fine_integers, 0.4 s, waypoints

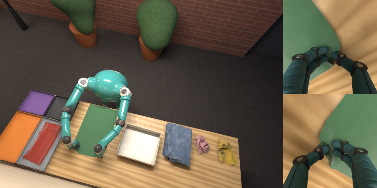R 700 -125 817, 7 6 -100, -71 71 -1, 7, tips 0 -11 145, 12 12 146, -12 14 146. L 707 133 818, 8 -8 -99, 71 70 0, 7, tips 0 12 145, 12 -13 146, -12 -11 147. Base. Camera 848 501 2483, -48 -6 -87, -23 97 5
70005,-12528,81715,-11698,28192,417,711,0,-1138,14543,1152,1199,14564,-1152,1367,14630,70668,13337,81770,11685,28036,-676,662,0,1206,14538,1152,-1265,14579,-1152,-1066,14665,0,0,0

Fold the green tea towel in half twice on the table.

70108,-12625,81335,-11694,28207,382,0,0,-361,14553,1152,660,14695,-1152,744,14634,70738,13409,81384,11673,28052,-660,0,0,430,14546,1152,-667,14694,-1151,-307,14680,20,1,0
